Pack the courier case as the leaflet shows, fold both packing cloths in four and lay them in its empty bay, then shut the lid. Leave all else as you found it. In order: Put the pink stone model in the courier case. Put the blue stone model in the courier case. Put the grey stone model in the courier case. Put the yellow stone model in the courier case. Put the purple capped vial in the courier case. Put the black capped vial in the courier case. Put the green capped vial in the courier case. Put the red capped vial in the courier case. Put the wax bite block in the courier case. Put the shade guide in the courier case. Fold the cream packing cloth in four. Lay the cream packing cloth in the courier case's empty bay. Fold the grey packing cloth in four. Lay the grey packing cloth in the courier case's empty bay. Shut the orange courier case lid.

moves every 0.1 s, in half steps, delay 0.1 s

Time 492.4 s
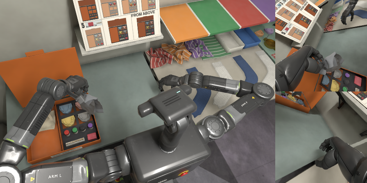C559 R559747402491599505412490546045t515517625i521577625m504577625r487578622l472579609e659692366 L450697361501600503459503409000t516458621i521443624m504446624r488448622l472446609e415655265

hold
R500500502 L500500500
L498500498
hold
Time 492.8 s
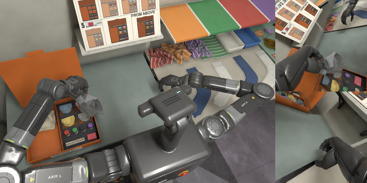C559 R559747402491599505412490546045t515517625i521577625m504577625r487578622l472579609e659692366 L450697361501600503459503409000t516458621i521443624m504446624r488448622l472446609e415655265

hold
hold
hold
R500500502 L525498518500512500500
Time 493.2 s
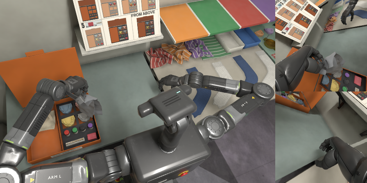C559 R559747402491599505412490546045t515517625i521577625m504577625r487578622l472579609e659692366 L450697361501600503459503409000t516458621i521443624m504446624r488448622l472446609e415655265

R502502502 L548498533500524500500
R504504502 L559502542500528500500
R504504502500502500500 L559504540500526500500
R502502500 L558504538502526500500
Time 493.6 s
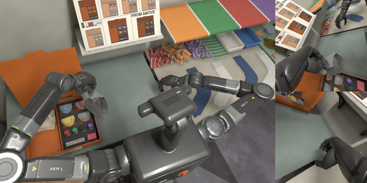C559 R559747402491599505412490546045t515517625i521577625m504577625r487578622l472579609e659692366 L460697367501600502445502416000t516458621i521443624m504446624r488448622l472446609e416650273

R502502500 L556502536502526498500
L556504534500526498500
R502500502 L556506534500524498500
R502500500 L558506534500524498500e501510570
